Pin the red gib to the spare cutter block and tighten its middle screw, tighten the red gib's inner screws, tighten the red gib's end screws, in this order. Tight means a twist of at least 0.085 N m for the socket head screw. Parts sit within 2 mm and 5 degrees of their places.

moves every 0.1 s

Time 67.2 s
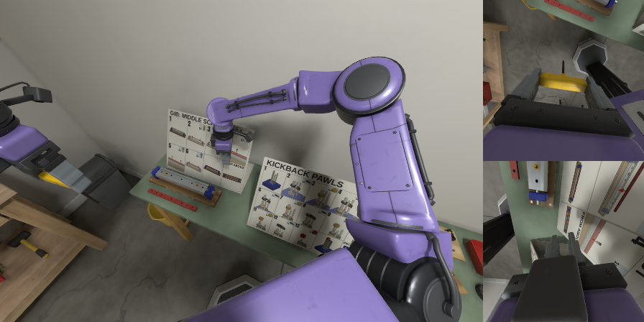C550 R484623358500600500505500600020e553536321 L408571298500600500597500475083e380534222

hold
B498500501
B492500504
B484500510
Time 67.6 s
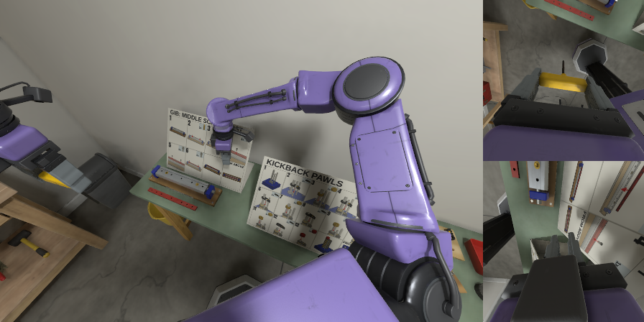C550 R484624357500600500505500600020e553536320 L408572298500600499597500475083e380534222

B475500516
B467499522
R500497496 B459499527
R499498497 B451498530
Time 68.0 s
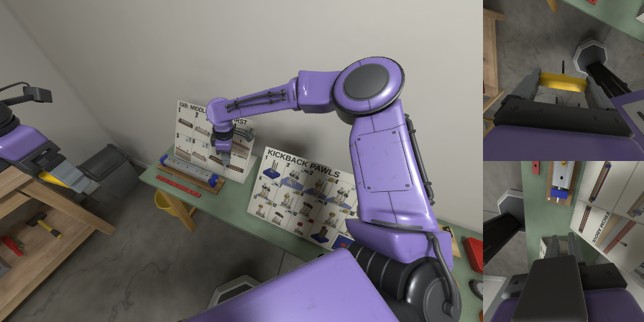C550 R484623358500600500505500600020e553536322 L408572298500600499597500475083e379534225

L500499498 B445498532
B440498535
B436497537
B432497540
